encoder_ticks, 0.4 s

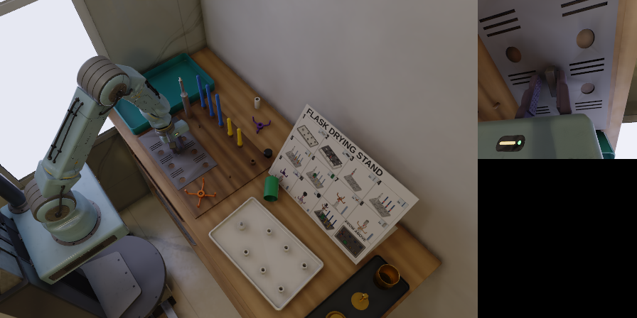R joints 3 39 21 123 -66 46 -39, 470 40 28, -1 -32 -95, -100 -1 1, 26. Torso joints 512. Base. Camera 246 -743 1145, 29 45 -84, 80 -60 -5
2079,2497,2290,3442,1294,2569,1603,26,512,0,0,2048

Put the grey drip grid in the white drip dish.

2079,2497,2291,3442,1294,2569,1604,0,512,0,0,2048
